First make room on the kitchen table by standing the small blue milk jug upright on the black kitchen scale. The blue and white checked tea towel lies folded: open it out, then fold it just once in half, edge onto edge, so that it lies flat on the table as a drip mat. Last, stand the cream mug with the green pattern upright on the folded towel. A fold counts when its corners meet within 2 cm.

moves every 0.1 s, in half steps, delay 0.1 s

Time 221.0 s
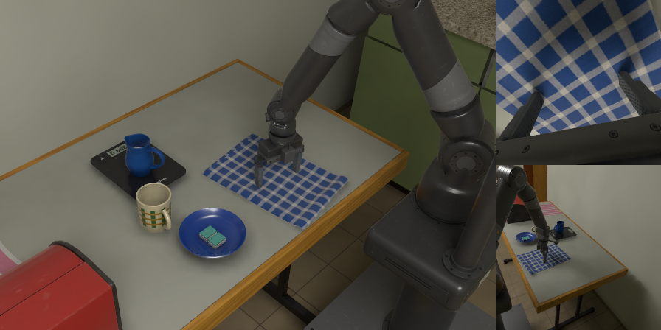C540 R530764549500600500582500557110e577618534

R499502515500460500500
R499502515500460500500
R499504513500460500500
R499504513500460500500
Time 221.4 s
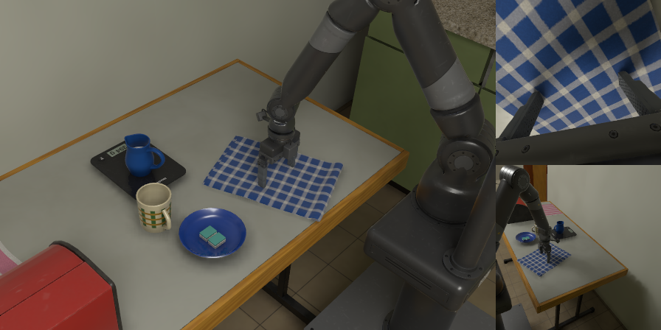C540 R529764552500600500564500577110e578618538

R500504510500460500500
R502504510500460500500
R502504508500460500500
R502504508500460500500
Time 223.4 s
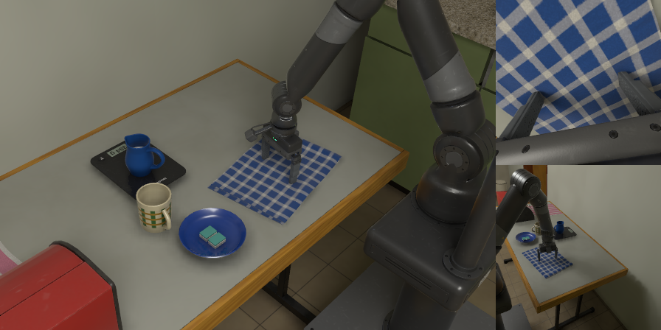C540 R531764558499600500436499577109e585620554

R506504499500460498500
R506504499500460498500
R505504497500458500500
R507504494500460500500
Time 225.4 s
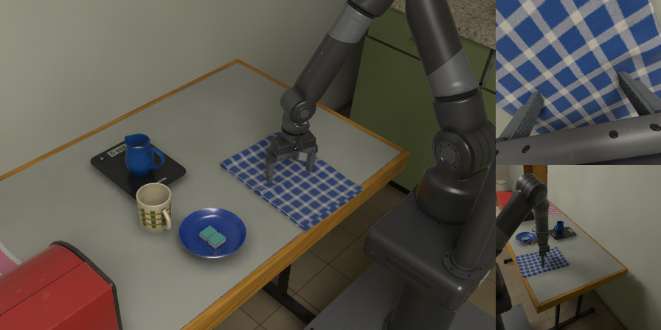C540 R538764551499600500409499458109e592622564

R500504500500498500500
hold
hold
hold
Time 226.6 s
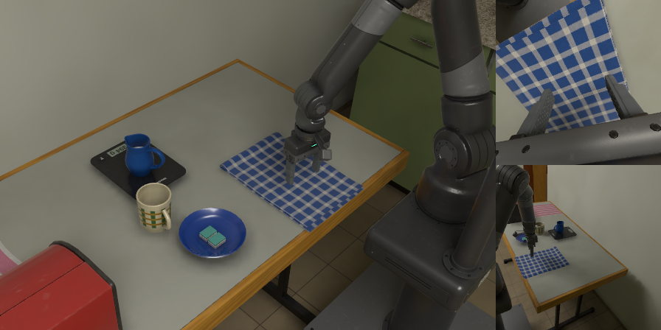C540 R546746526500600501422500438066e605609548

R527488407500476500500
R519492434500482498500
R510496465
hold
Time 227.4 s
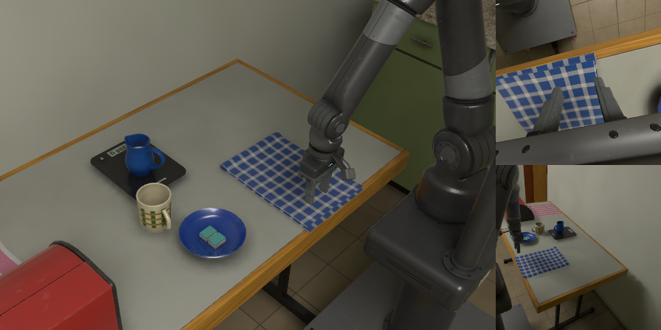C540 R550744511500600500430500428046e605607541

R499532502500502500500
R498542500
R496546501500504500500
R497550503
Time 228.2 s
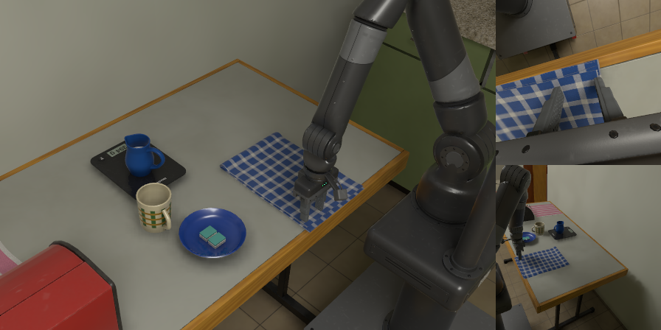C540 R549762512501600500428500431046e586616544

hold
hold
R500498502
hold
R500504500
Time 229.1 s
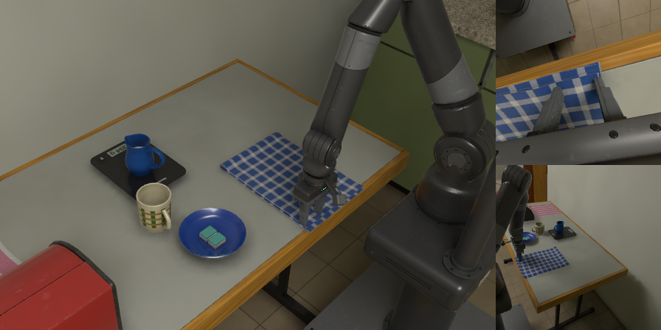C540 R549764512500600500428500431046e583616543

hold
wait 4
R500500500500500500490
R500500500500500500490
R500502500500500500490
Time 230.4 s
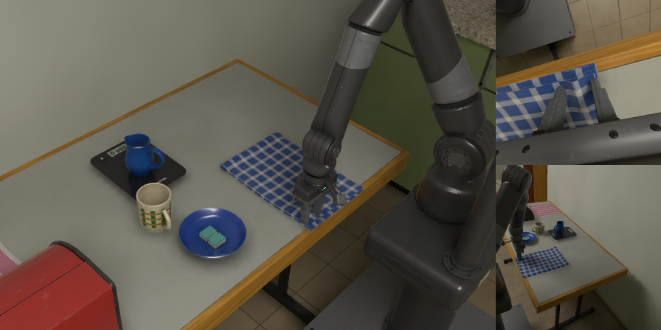C540 R549764512500600500428500431036e584616543

hold
R500500500500500500490
R500500500500500500490
R500502500500500500491
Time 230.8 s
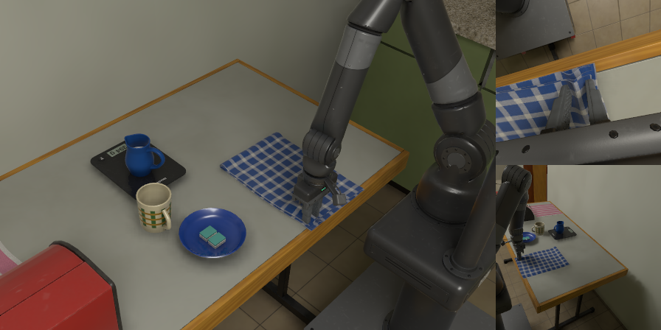C540 R549764512500600500428500431017e584616543

R500502500500500500492
R500500500500500500495
hold
hold
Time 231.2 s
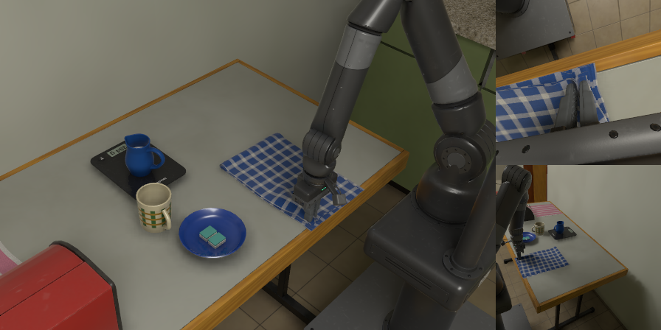C540 R549764512500600500428500431006e584616543

hold
hold
hold
R500502500
R500502500500500500490
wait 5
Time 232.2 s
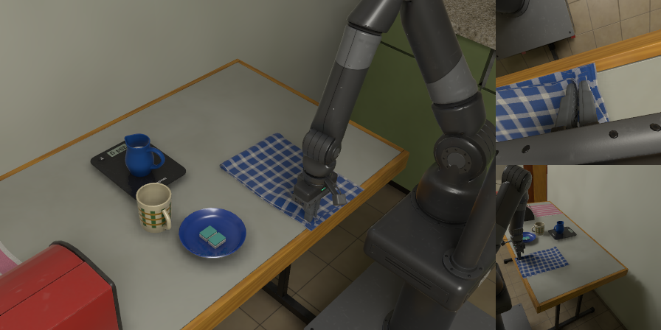C540 R549764512500600500428500431006e584616543

R500500500500500500540
R500500500500500500540
R500502500500500500540
R500502500500500500540
R500500500500500500540
R500500500500500500532
hold
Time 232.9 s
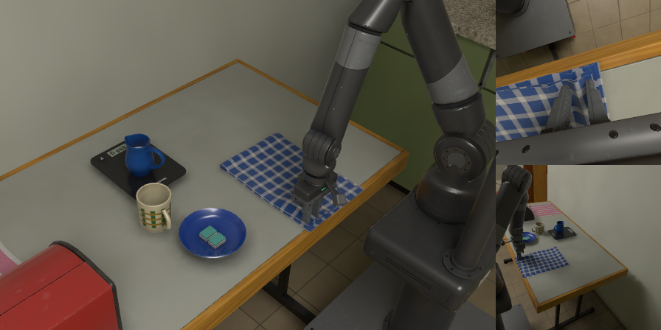C540 R549764512500600500428500431032e584616543

hold
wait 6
R500502500
hold
hold
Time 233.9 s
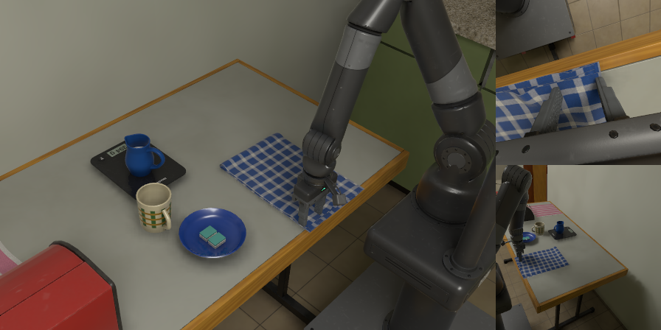C540 R549764512500600500428500431050e584616543

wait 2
R495494497500500500496
R493488496
hold
R498496499
hold
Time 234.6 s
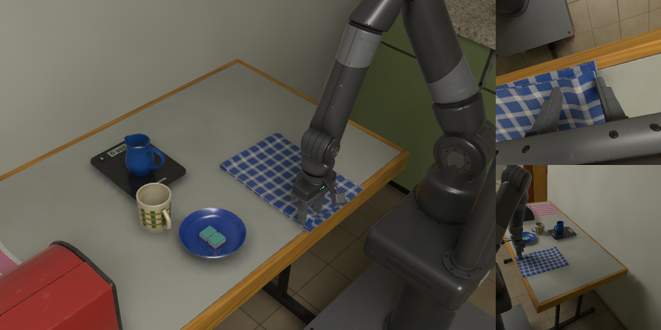C540 R548763511500600500428500431046e585616543

hold
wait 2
R500502502
R500506502
R500510500
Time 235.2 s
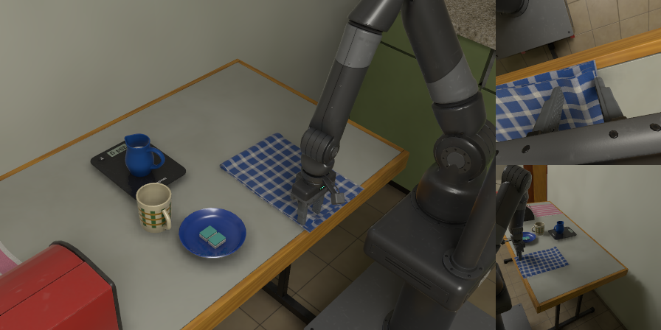C540 R548763511500600500428500431046e584616543

R500510500
R500508500
R500500500
hold
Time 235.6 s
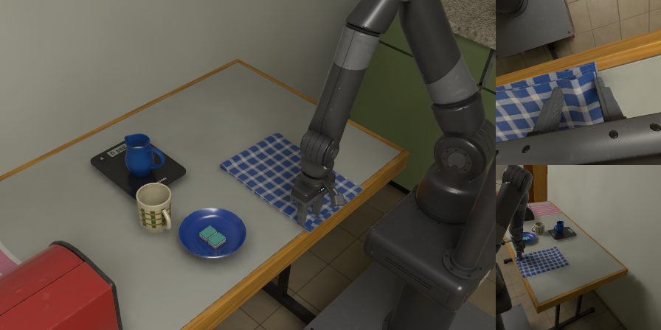C540 R548764511500600500428500431046e583617543

R500500500
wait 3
R500500500500500500490
R500500500500500500490
R500500500500500500490
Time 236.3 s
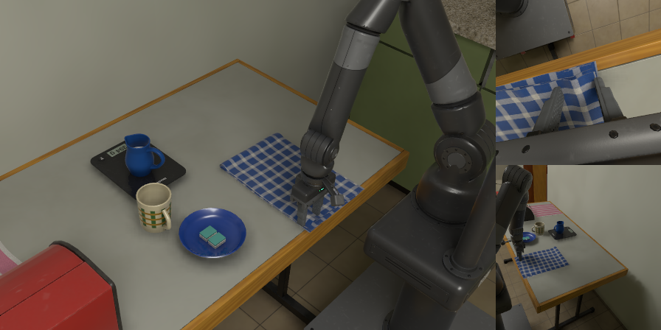C540 R548764511500600500428500431046e583617543

hold
R500502500500500500490
R500502500500500500490
R500500500500500500490
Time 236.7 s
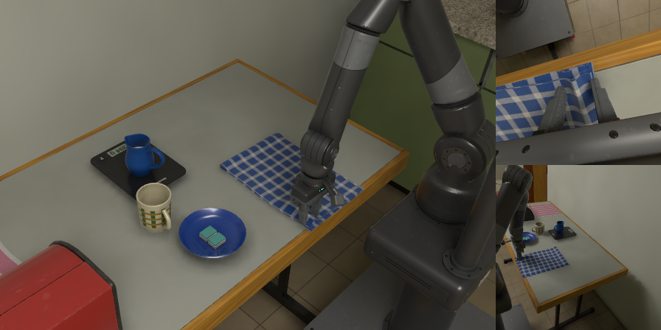C540 R548764511500600500428500431029e583617543

R500500500500500500490
R500500500500500500490
R500502500500500500490
R500500500500500500490
hold
R500502500500502500490
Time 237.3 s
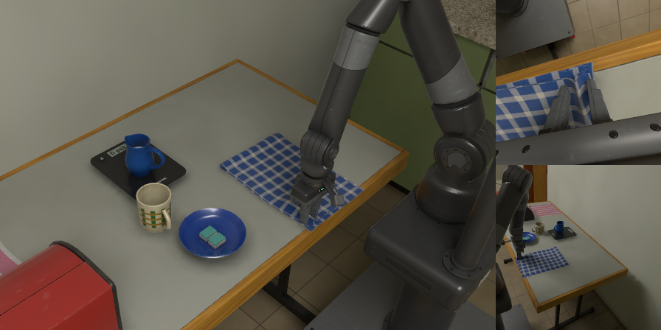C540 R548764511500600500428500431017e583617543

R500502500500500500492
R500500500500500500492
R500500500500500500492
R500500500500500500494
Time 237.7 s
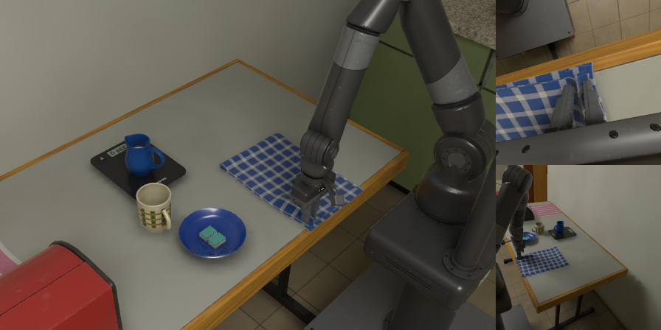C540 R548764511500600500428500431008e583617543

hold
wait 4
R500502500
hold
R500500500
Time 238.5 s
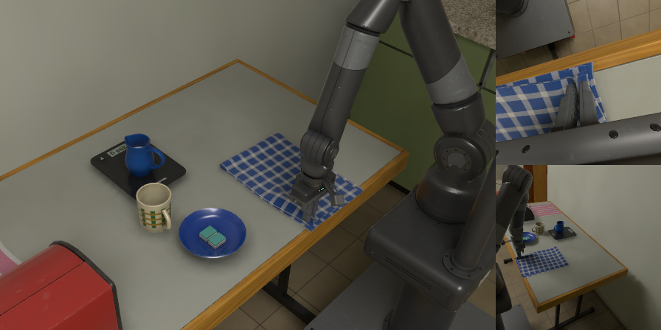C540 R548764511500600500428500431006e583617543

hold
hold
hold
hold
hold
hold
hold
hold
hold
hold
R500502500
hold
hold
R500500500
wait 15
R497484505
R494468510
R490454517
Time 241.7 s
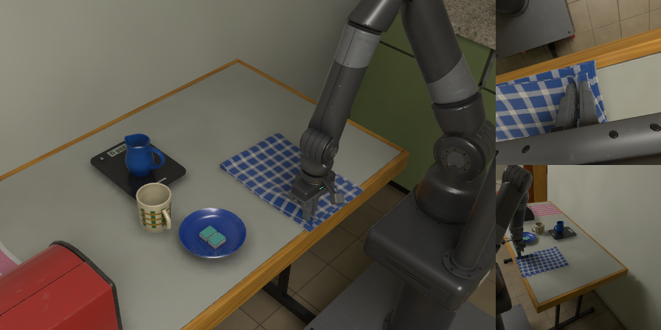C540 R547761512500600500428500431006e586615544

R488450517
R488452517
R491462513
R496478507
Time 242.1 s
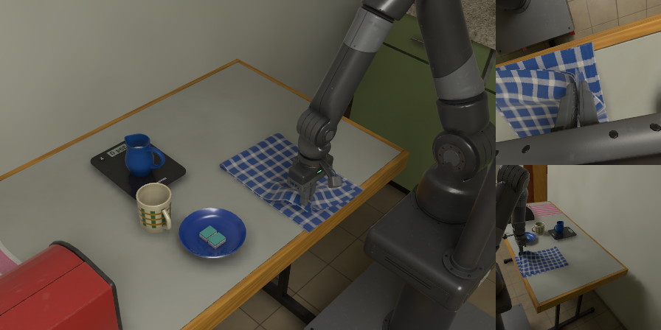C540 R545751515500600500428500431006e596612546

hold
hold
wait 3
R491482514
R478462530500502500500
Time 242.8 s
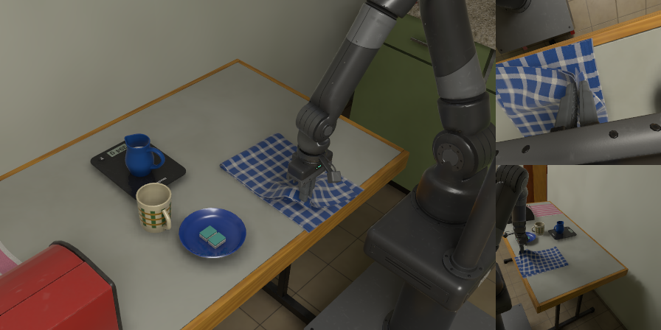C540 R544750516500600500428500431006e598611547

R466440547
R459426559500502500500
R456420566500504500500
R455420569
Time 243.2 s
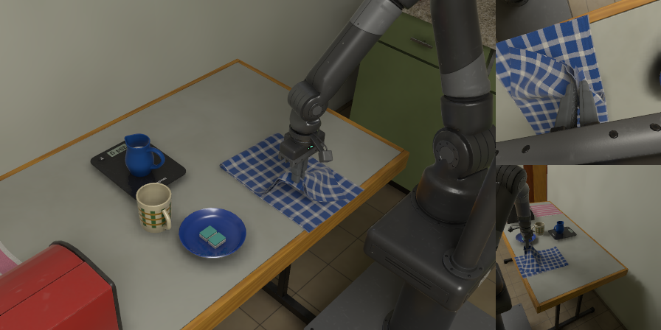C540 R537737526500600500427500432006e607609548

R452422573500504500500
R451428578500504500500
R450434582500504500500
R451440586500504500500
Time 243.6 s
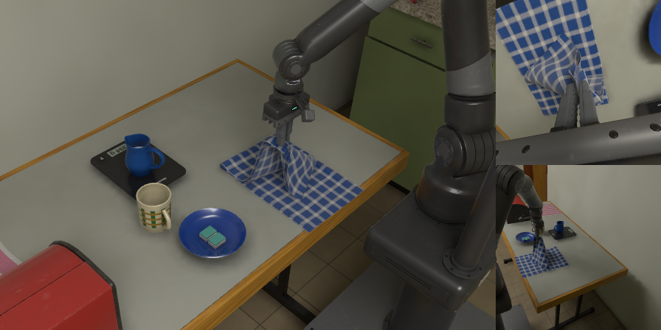C540 R527721541500600500425500434006e611609552

R450448592500506500500
R451454594500506500500
R449460597500506500500
R448464597502506500500
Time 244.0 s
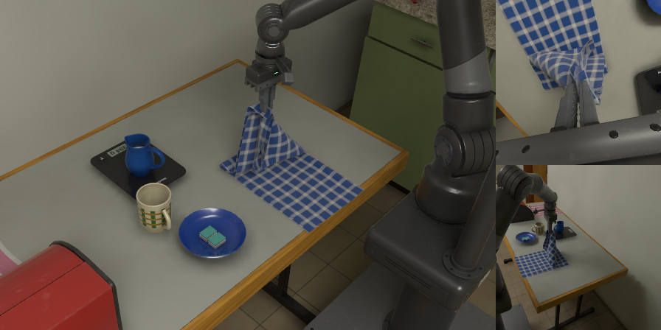C540 R517711561500600499423500437006e608614561

R446472600502506501500
R444478598502506501500
R442486601500508500500
R440494599500508500500
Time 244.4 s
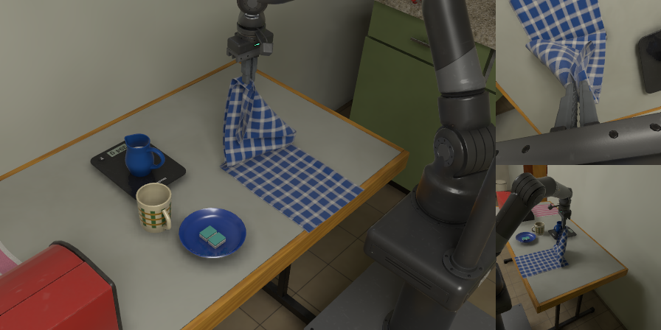C540 R505705581500600500420500440006e600622571

R438504600500508500500
R437510598502508501500
R435518596502508501500
R434522592500506502500
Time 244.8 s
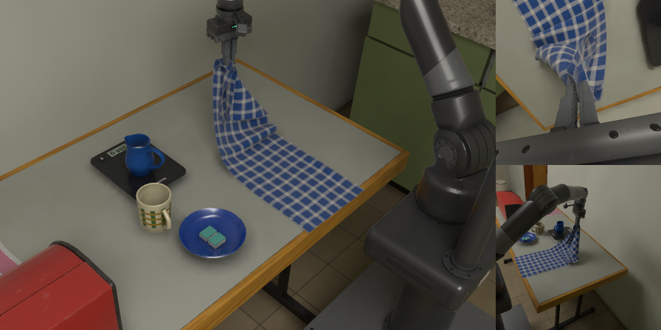C540 R492706602500600500417500445006e587636579

R433532588500506500500
R436536584500506500500
R446534565
R462526546502502501500
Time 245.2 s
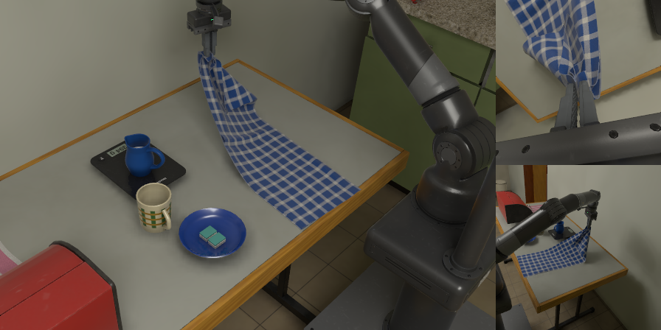C540 R478713619501600499415500448006e570655583

R479512524502502501500
hold
hold
hold
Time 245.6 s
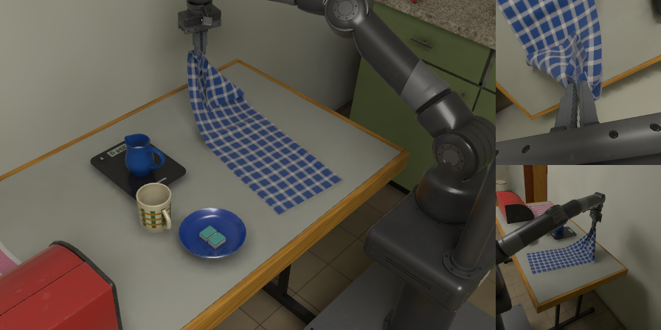C540 R475715624500600500414500449006e566660582

hold
hold
hold
hold
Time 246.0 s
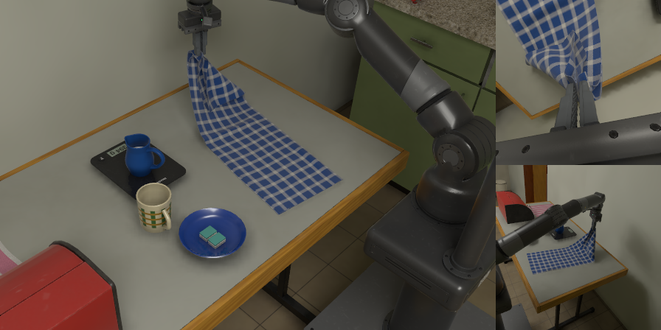C540 R475715624500600500414500449006e566659582

hold
hold
hold
hold
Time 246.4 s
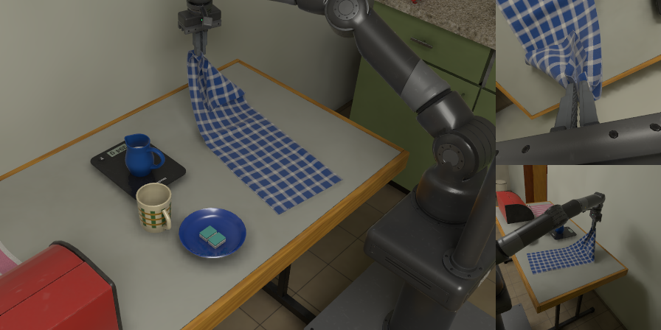C540 R475715624500600500414500449006e566659582

hold
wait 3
R487518505503500503500
R472538511506500509500
R455566517509500512500
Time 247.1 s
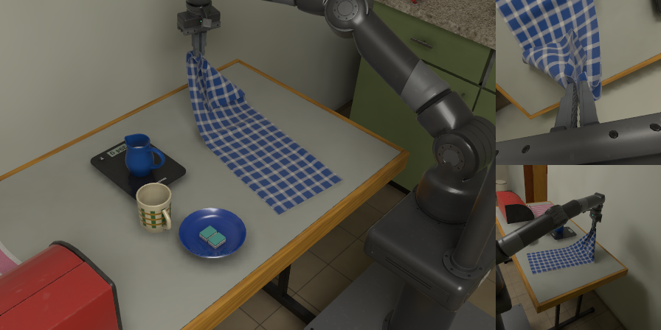C540 R472719625497600502414499449006e565661583

R443578520510500516500e480548509
R435594514511500518500
R434594508511498518500
R433596496510496516500
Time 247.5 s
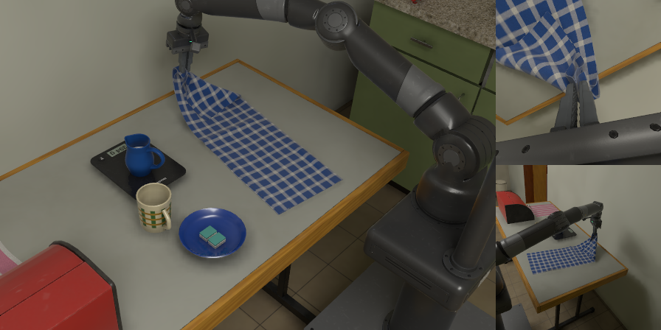C540 R459737627486599509415492448006e560672583

R436592489510496516500
R442584483510498514500
R453578483507498513500
R466564486504498509500
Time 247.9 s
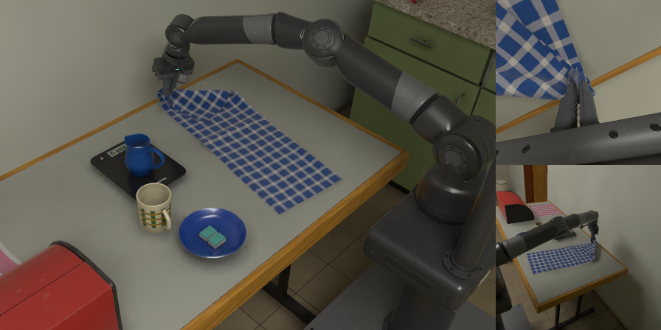C540 R448755624477596514417488445006e554682581

R477546489504500507500
R488524493
R498510499500500502500
hold
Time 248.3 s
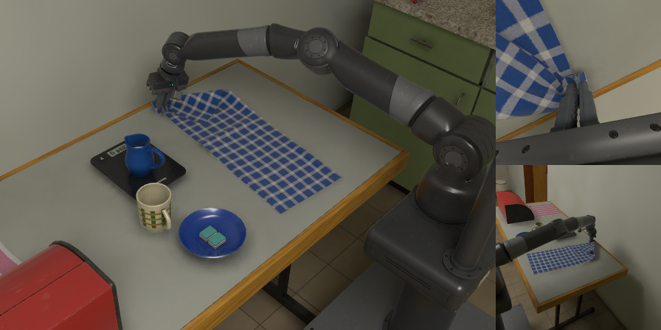C540 R445762623473595516418486445006e553685580

hold
R500500500
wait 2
R500500500500500500540
R500500500500500500540
R500500500500500500540
R500500500500500500540
R500500500500500500540
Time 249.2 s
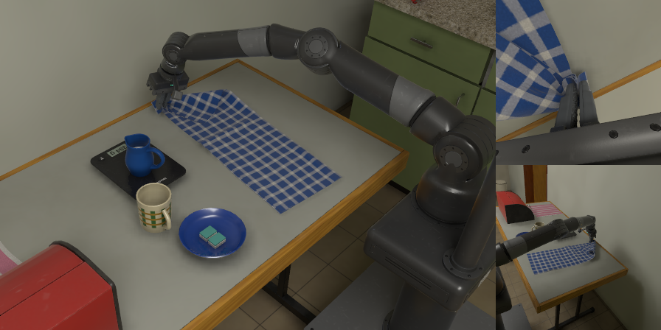C540 R445762623473595515418486445014e553685580

R500500500500500500540
R500498500500500500540
R500498500500500500540
R500500500500500500540
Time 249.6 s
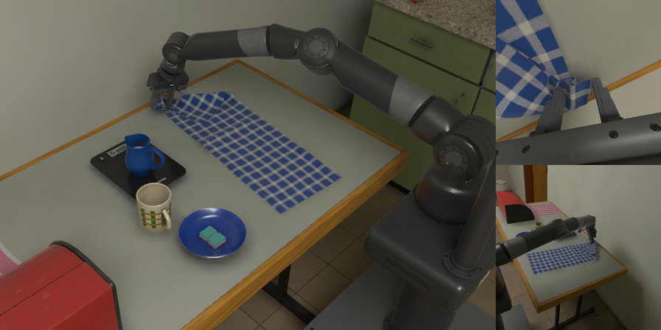C540 R444762623473595515418486445050e553685580

R500500500500500500540
R500500500500500500540
R500500502500500500540
R502502501500500500533
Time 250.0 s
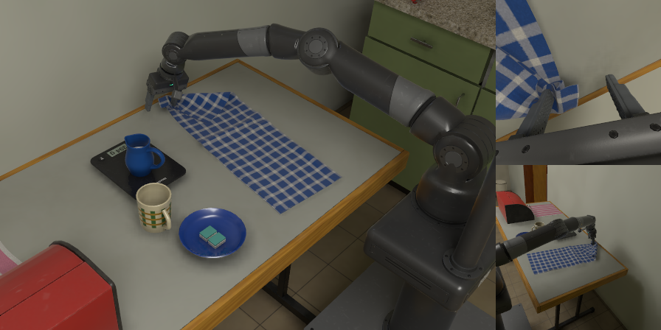C540 R444761623473595515418486445086e553685580

R502502500
hold
hold
hold
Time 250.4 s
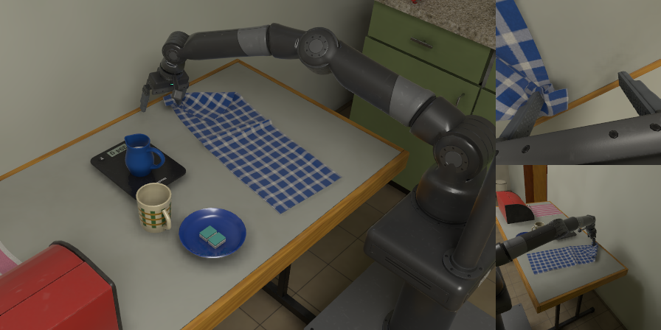C540 R445761623474595516418486445109e553685580

hold
R500502500
R504484499
R513460493
R533430482498502499500
R554414466494504493500e551410516
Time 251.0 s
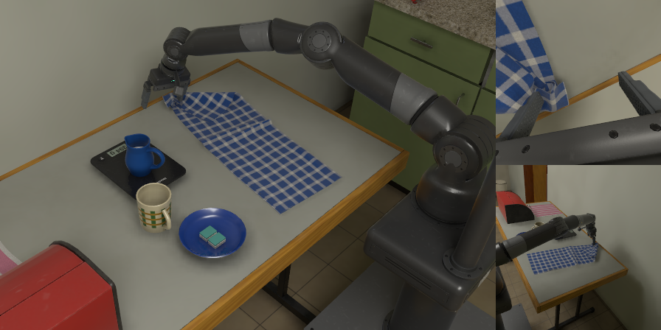C540 R448754621474595515417486445110e556677581

R578426450489508488500
R598450437486510483500
R611468430485512479500
R614478427484512477500
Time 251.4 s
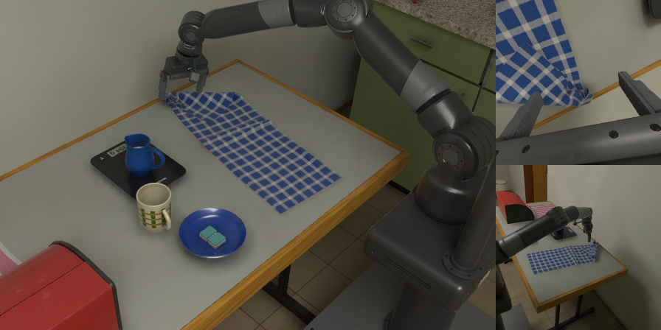C540 R466742610485598509413491452110e570657584

R613488425485512479500
R613494425487512482500
R612504425490512486500
R610514426493512489500
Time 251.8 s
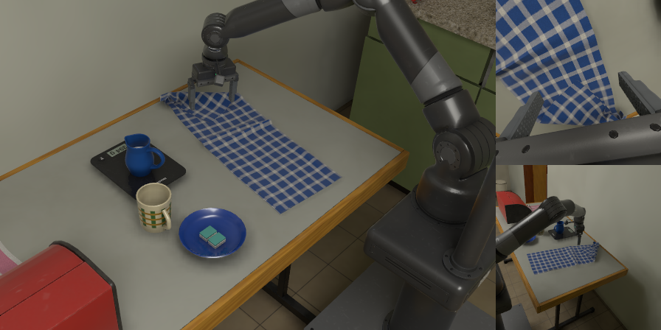C540 R490741595497600502408498460110e583641582

R607522424497512495500e557442480
R605526425498512499500
R601528426498512499500
R594528430500510498500
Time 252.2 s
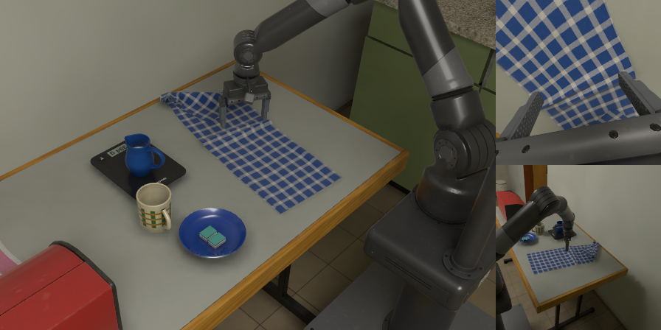C540 R512746580499600500405499468110e594629577

R577522444500508498500
R554514460500506500500
R530508480
R511502493
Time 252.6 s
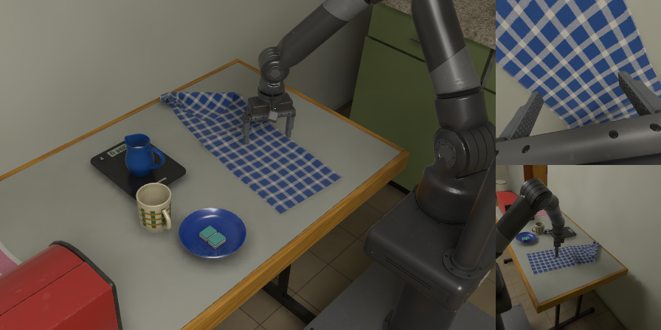C540 R524750571499600501404499473110e599623571

hold
hold
hold
hold
R500516500
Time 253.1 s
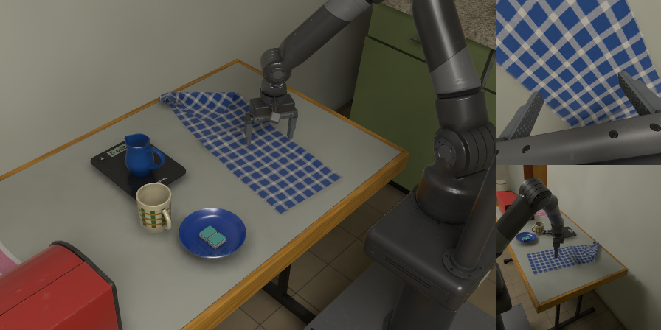C540 R524750571499600500404500473110e599623571

R500532500
R500544500
R498546499
R500544498
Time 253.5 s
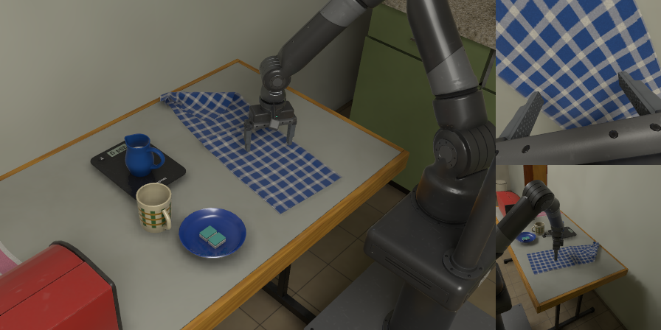C540 R524758571500600500404500473110e594627574

R500536500
R500522502
R500508500
hold
